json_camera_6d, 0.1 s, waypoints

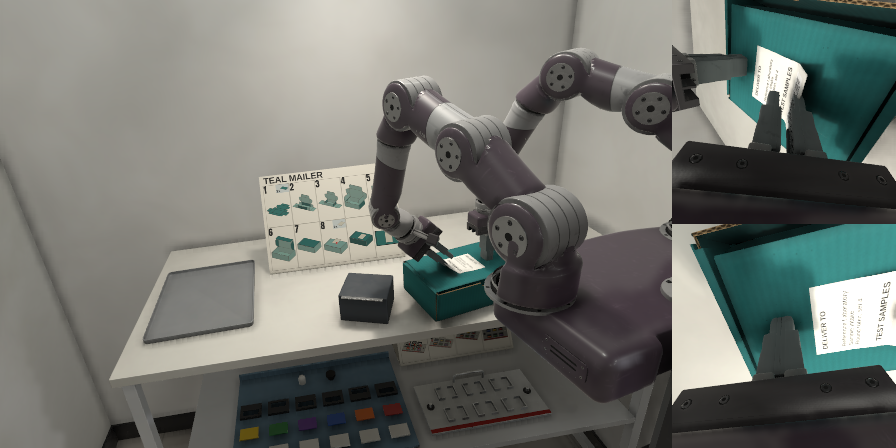R 395 79 1131, 9 91 40, -95 21 -25, 0. L 272 83 1089, 73 50 47, -60 79 10, 13. Base. Camera 659, -9 -91 -41
{"right": {"position": [0.395, 0.079, 1.131], "rotation": [0.308, 0.354, -0.883, -0.947, 0.206, -0.248], "gripper": 0.000}, "left": {"position": [0.272, 0.083, 1.089], "rotation": [0.318, 0.357, -0.878, -0.604, 0.790, 0.103], "gripper": 0.013}, "base": [0.000, 0.000, 0.000]}

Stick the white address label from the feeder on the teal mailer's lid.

{"right": {"position": [0.374, 0.075, 1.119], "rotation": [0.307, 0.352, -0.884, -0.947, 0.208, -0.246], "gripper": 0.004}, "left": {"position": [0.200, 0.078, 1.043], "rotation": [0.375, 0.337, -0.863, -0.636, 0.771, 0.025], "gripper": 0.056}, "base": [0.000, 0.000, -0.001]}
